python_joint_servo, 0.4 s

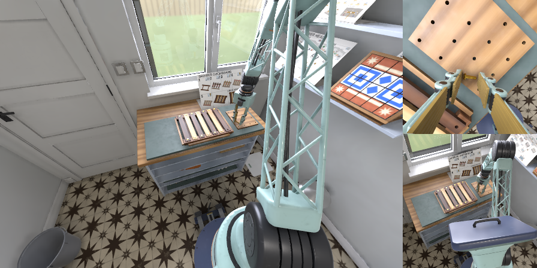R joints 26 44 107 0 29 30, 704 -329 55, 0 0 -100, -84 -55 0, 39. Torso joints 160. Camera 55 185 749, 64 -21 -74, -32 -95 0
arm.servo_j([0.455, 0.769, 1.867, 0.004, 0.508, 0.532])
arm.gripper.move(0.039)
torso.move(0.160)

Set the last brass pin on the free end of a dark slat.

arm.servo_j([0.451, 0.749, 1.865, -0.009, 0.528, 0.576])
